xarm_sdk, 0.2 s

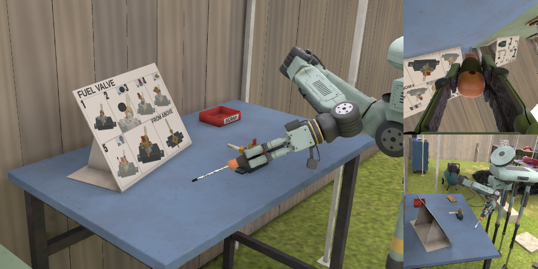R 382 440 144, 57 70 -43, -63 71 32, 31. Base. Camera -384 1311 631, 70 -63 -35, -66 -75 3
arm.set_servo_cartesian([381.9, 440.1, 144.1, 142.7, 57.7, -171.4])
arm.set_gripper_position(220)
base.move(0.0, 0.0, 0.0)

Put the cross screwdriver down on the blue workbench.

arm.set_servo_cartesian([373.0, 462.8, 121.7, 149.1, 66.0, -162.5])
arm.set_gripper_position(0)
base.move(-0.1, 0.0, 0.0)
